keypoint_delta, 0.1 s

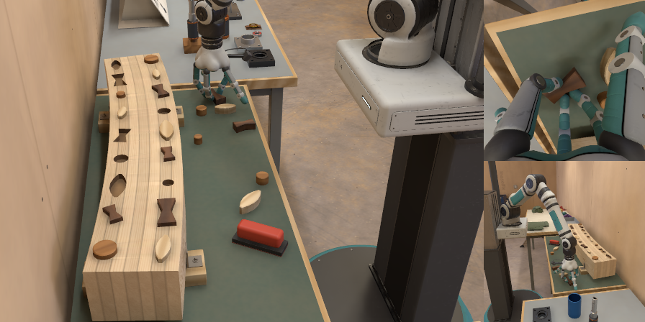R -82 801 1554, 0 100 0, -82 0 -57, 20, tips 0 -18 147, 110 -35 132, 10 14 147, -10 15 147, -111 -36 131. Base. Camera 826, 0 56 83, 100 0 0

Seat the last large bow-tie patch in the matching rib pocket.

R499494500494500495506500504t500507497i502499498m497495497r502496498l499499499
